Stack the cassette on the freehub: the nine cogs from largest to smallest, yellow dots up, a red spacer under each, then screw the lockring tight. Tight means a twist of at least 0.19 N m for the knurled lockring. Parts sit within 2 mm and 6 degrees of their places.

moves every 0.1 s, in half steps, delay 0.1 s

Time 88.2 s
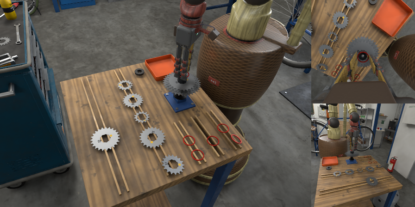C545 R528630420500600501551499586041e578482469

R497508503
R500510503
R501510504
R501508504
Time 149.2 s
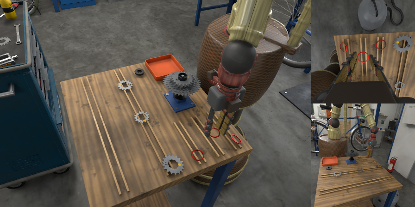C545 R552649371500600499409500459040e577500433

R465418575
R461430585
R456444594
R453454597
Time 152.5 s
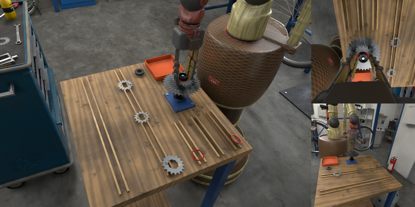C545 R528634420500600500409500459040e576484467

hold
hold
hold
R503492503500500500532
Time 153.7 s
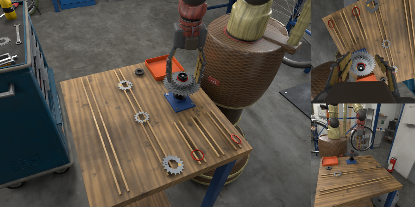C545 R526625401501600496400501496082e576484463

R489524397484580499500
R489530400483584500500
R488536401483584503500
R488542404484582504500
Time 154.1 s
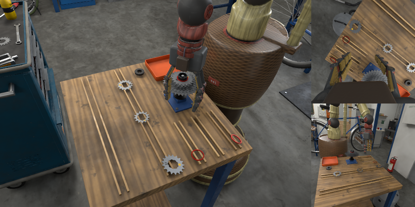C545 R523631379497599488414504550082e571489452

R489544405486580506500
R489550411487576507500
R491556415490572507500
R492560425493562504500
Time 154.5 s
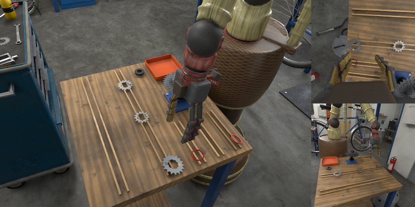C545 R520641360485598485453506588082e569498438

R491558438496550501500
R492554456499538501500
R495546473499528501500
R500536486497518503500
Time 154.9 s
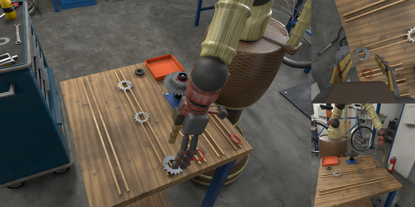C545 R518653348480597491485506599082e566510424

R500522494496510501500
R499512501497506500500
hold
hold
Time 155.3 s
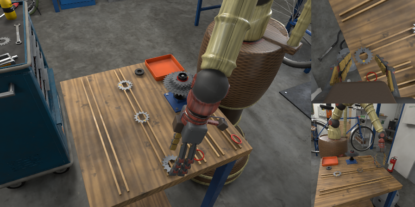C545 R518658346479597491492508599082e566515420

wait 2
R503500503
R503504503
R503508503
R500508503
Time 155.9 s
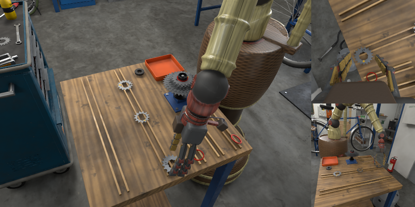C545 R519659346479597491492508599082e566515419

R500508503
R497508503500502500500
R497506503
R499506501
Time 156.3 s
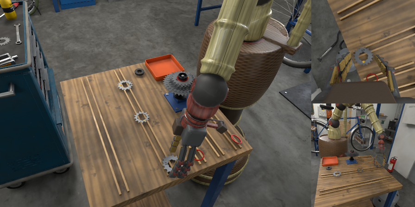C545 R518661346479597491493508599082e565517418

R499504501
R499502501
hold
R500498503
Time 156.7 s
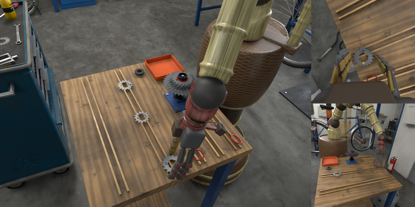C545 R518663346479597491493508599082e565518418

hold
hold
R500496503500500500484
hold
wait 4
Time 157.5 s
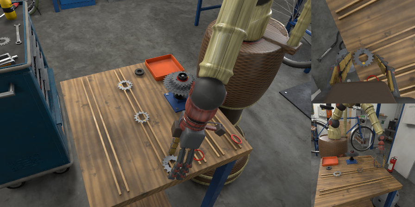C545 R518663346479597491493507599080e565518418

hold
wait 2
R500496503500500500493
R500496503500500500504
hold
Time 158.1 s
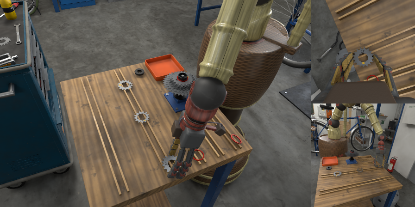C545 R518663346479597491493507599072e565518418

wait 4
R500484503
R501466504501498499500
R503436514501496496500
R505416530503494494500
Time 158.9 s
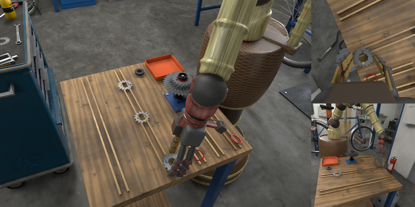C545 R518659346479597492492507599072e565516419

R505408555503492491500
R509412576503490491500
R511424595506488491500
R512436605506484491500
